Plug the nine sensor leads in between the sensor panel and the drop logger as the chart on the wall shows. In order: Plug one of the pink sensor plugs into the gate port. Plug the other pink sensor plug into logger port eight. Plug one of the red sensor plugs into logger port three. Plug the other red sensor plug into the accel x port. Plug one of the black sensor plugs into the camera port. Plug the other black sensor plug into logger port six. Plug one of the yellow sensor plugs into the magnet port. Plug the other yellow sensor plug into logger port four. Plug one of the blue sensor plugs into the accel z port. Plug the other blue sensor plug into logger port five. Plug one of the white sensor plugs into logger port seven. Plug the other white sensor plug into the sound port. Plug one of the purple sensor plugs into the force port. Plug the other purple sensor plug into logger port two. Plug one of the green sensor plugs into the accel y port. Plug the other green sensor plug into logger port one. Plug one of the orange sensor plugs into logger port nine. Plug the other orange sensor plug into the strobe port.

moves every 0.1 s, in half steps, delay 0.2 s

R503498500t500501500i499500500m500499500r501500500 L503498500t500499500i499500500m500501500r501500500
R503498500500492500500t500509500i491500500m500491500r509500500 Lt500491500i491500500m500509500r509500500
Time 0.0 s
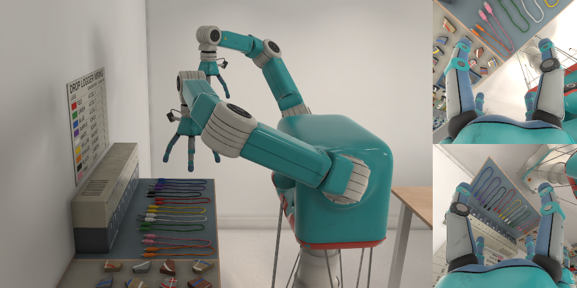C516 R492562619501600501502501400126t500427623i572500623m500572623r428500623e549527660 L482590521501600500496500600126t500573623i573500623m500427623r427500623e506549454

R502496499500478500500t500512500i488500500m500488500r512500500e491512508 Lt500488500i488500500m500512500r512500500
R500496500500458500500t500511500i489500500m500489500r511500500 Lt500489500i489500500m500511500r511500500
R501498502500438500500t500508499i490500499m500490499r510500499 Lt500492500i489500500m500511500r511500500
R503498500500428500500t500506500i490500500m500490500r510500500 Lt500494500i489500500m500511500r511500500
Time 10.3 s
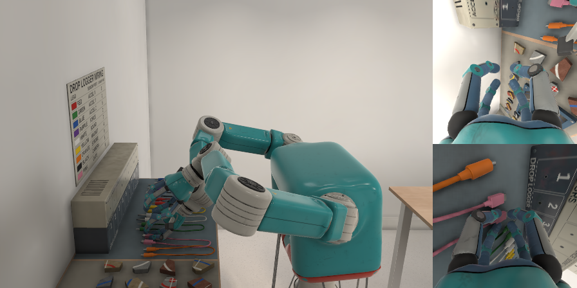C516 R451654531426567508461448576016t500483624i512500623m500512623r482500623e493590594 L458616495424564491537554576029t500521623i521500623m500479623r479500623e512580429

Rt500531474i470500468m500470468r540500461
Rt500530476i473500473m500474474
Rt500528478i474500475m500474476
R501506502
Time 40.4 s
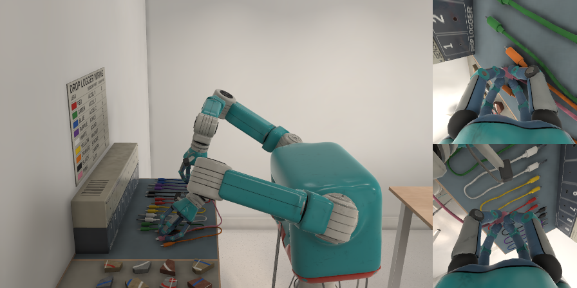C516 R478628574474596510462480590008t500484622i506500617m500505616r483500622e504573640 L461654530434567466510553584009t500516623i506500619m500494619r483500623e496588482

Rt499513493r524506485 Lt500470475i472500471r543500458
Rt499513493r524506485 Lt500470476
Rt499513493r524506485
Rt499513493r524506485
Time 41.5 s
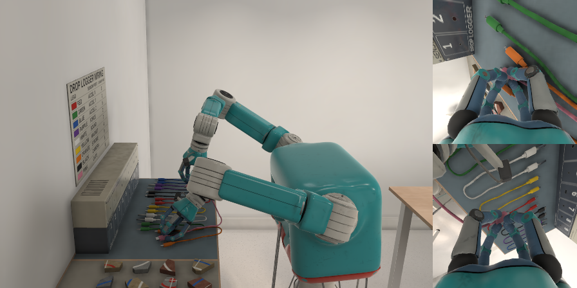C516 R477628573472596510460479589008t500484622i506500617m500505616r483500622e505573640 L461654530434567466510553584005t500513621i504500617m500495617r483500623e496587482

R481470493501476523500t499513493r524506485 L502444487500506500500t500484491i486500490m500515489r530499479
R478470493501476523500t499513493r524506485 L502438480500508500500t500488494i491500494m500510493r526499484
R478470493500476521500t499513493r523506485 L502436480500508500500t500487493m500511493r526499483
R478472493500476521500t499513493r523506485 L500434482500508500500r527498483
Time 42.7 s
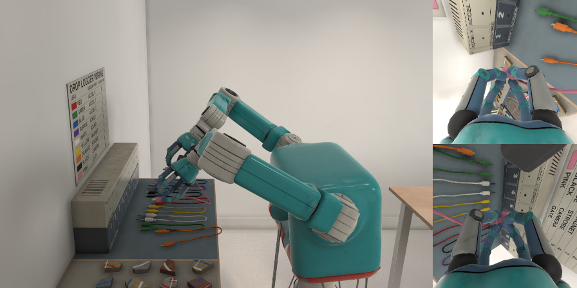C516 R461611568431571484436451559008t500484622i506500617m500505616r483500622e510573649 L460614520429567477523553582008t500515622i505500617m500494618r483500623e506565460

R496494498501494504500t499513493r524506485 L500488497r527498483
R500496500t499513493r524506485 Lr527498483
Rt499513493r524506485 Lr527498483
Rt499513493r524506485 Lr527498483
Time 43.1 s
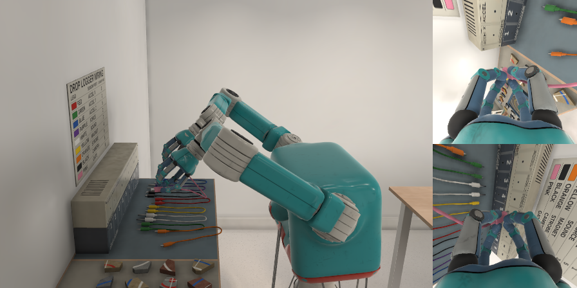C516 R459608567429567479435447554008t500484622i506500617m500505616r483500622e510573650 L460609518429567479525553581008t500515622i505500617m500494618r483500623e507564459

Rt499513493r524506485 Lr527498483
Rt499513493r524506485 L503498500500502500500r527498483 B500500499
Rt499513493r524506485 Lr527498483 B498500494
Rt499513493r524506485 Lr527497483 B495500485
Rt499513493r524506485 L504496502r527497483 B493500473
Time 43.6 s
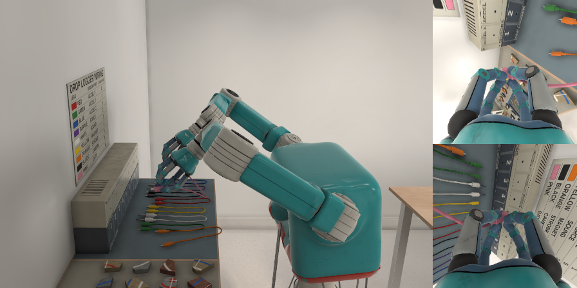C516 R459608568429567479435447555008t500484622i506500617m500505616r483500622e510573650 L460609518429567479526553581008t500515622i505500617m500494618r483500623e508564458

Rt499513493r524506485 Lt499486493r527497483 B490499463
R501496502t499513493r524506485 L500498503t499486493r527497483 B487498454
Rt499513493r524506485 L501498502r527497482 B484497444
R503498503t499513493r524506485 Lt499485492r526497483 B482496434
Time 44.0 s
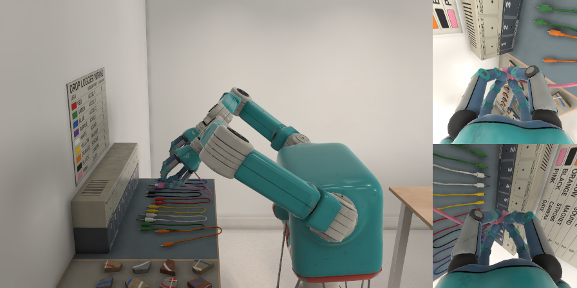C516 R465608576427567485439447560008t500484622i506500617m500505616r483500622e521573654 L463609528427567485532552579009t500515623i505500617m500494618r483500623e505564463

Rt499513493r523506485 Lt499485492r526497483 B480495423
R501498502t499513493r523506485 L501498502t499485492r526497483 B479493413
Rt499513493r524506485 Lt499485492r526497483 B478492404
Rt499513493r524506485 L501498502t499485492r526497483 B478491397
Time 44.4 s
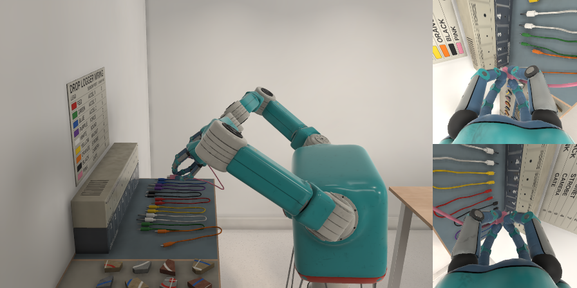C516 R480608592426567496449447568008t500484622i506500617m500505616r483500622e546573660 L470609544426567496544552573009t500516623i505500617m500494618r483500623e502564473

Rt499513493r524506485 Lt499485492r526497483 B478489395
R501498502500502500500t499513493r524506485 Lt499485492r526497483 B479486396
Rt499513493r524506485e504492499 Lt499485492r526497483 B481484398
R500498500500500500500t499513493r524506485 L501498502t499485492r526497483 B482482400
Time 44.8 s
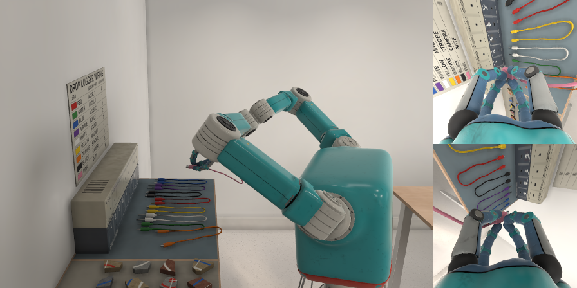C516 R508608614427567515468447579008t500484622i506500617m500505616r483500622e592573662 L486609570427567515561553560009t500516623i505500617m500494618r483500623e499564495

Rt499513493r524506485 L501498502t499485492r526497483 B483480404
Rt499513493r524506485 Lt499485492r526497483 B485478412
Rt499513493r524506485 Lt499485492r526497483 B487476419
Rt499513493r524506485 L499498498t499485492r526497483 B489474425
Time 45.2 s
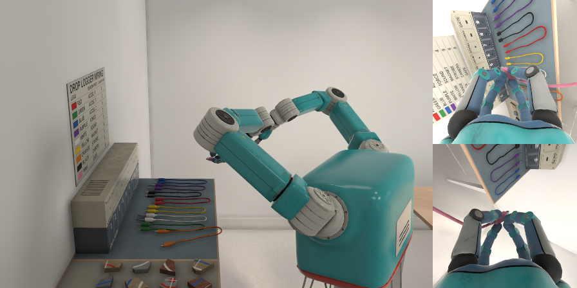C516 R529608625431567528483447583008t500484622i506500617m500505616r483500622e617572658 L500608586431567528570553548009t500516623i505500617m500494618r483500623e499564508

Rt499513493r524506485 Lt499485492r526497483 B491473434
R499498498t499513493r524506485 Lt499485492r526497483 B494471445
Rt499513493r524506485 Lt499485492r526497483 B496469461
Rt499513493r524506485 Lt499485492r526497483 B499468480
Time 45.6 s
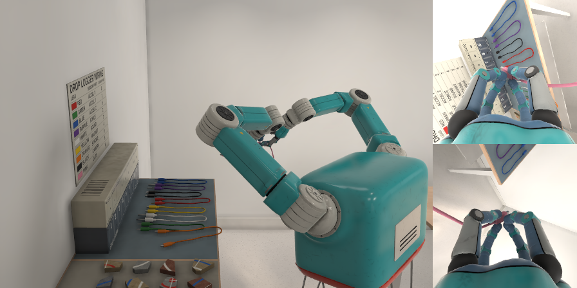C516 R548608633437567539497447585008t500484622i506500617m500505616r483500622e644572650 L513608599436567539577553536009t500516623i505500617m500494618r483500623e500564524

R497498497t499513493r524506485 L498498494t499485492r526497483 B503467484
Rt499513493r524506485 L502496499t499485492r526497483 B507466488
Rt499513493r524506485 Lt499485492r526497483 B510465491
Rt499513493r524506485 Lt499485492r526497483 B514464483
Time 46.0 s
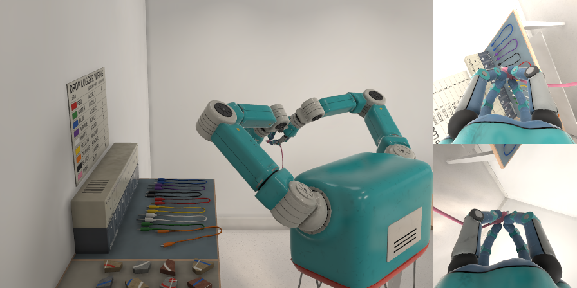C516 R557608639441567545505447585008t500484622i506500617m500505616r483500622e654572647 L519608609440567545580553528009t500516623i505500617m500494618r483500623e499564535

R502496499t499513493r524506485 Lt499485492r526497483 B518463474
Rt499513493r524506485 Lt499485492r526497483 B521461465
Rt499513493r524506485 Lt499485492r526497483 B523460457
Rt499513493r524506485 Lt499485492r526497483 B525458452
